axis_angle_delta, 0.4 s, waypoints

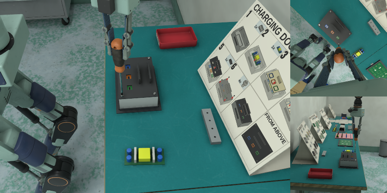R 417 -120 236, -1 -1 -100, 88 -48 -1, 31. Base. Camera 435 -707 687, 6 67 -74, 100 -8 0

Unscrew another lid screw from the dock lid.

position: -0.2 -0.1 -0.5; rotation: 0.00 0.00 1.00 54.0; gripper: 0.0
base: 0.0 0.0 0.0
